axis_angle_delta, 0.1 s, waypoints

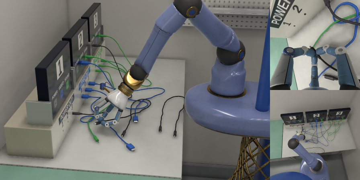R 555 216 845, 57 35 -74, -64 -38 -67, 6, tips 0 -9 128, 11 5 132, -12 5 132. Base. Camera 265 1606 1645, 10 -90 -42, -99 -11 1

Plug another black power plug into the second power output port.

position: 6.4 -0.1 -0.5; rotation: 0.04 -0.18 -0.98 26.1; gripper: 0.0; thumb: 0.0 0.1 0.1; index: -1.9 -0.4 -1.5; middle: 1.9 -0.5 -1.6
base: 0.0 0.0 0.0
